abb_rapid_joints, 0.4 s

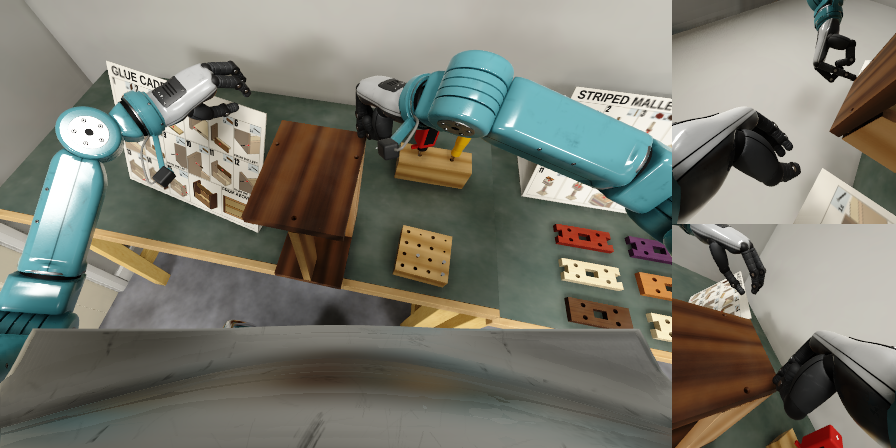R joints 59 36 -66 119 33 -67 50, 475 -48 1104, 17 16 -97, 86 45 23, 0, tips 21 45 80, 18 48 125, 6 44 74. L joints 17 29 -7 106 83 -41 -59, 533 175 1126, 63 -42 -65, -32 62 -72, 21, tips 15 -29 124, 21 -64 126, 4 -65 125. Torso joints 442. Base. Head 0 62. Camera 95 0 1479, 47 0 -88, 0 -100 0
T_ROB_R: MoveAbsJ [59.4,35.8,-66.4,118.6,33.1,-67.0,50.2], vmax, fine, tool0;
T_ROB_R: g_MoveTo 0.0;
T_ROB_R: Set_thumb [21.3,44.5,80.0];
T_ROB_R: Set_index [17.6,47.9,124.6];
T_ROB_R: Set_middle [5.9,43.8,74.4];
T_ROB_L: MoveAbsJ [16.5,29.4,-7.3,105.6,83.1,-41.2,-59.4], vmax, fine, tool0;
T_ROB_L: g_MoveTo 20.7;
T_ROB_L: Set_thumb [15.2,-29.0,124.3];
T_ROB_L: Set_index [21.0,-64.5,125.5];
T_ROB_L: Set_middle [4.4,-65.0,125.2];
Set_torso [441.9];
Set_base [0.0,0.0,0.0];
Set_head [0.0,62.1];

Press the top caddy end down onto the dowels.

T_ROB_R: MoveAbsJ [58.2,35.8,-66.9,117.8,31.7,-65.8,50.1], vmax, fine, tool0;
T_ROB_R: Set_thumb [21.3,44.6,79.9];
T_ROB_R: Set_index [17.2,47.6,124.3];
T_ROB_R: Set_middle [5.9,43.8,74.3];
T_ROB_L: MoveAbsJ [16.7,29.4,-7.3,105.3,83.2,-41.3,-59.6], vmax, fine, tool0;
T_ROB_L: g_MoveTo 21.2;
T_ROB_L: Set_thumb [14.8,-28.3,124.7];
T_ROB_L: Set_index [21.0,-64.4,125.6];
T_ROB_L: Set_middle [4.5,-64.8,125.2];
Set_base [0.0,0.1,0.0];
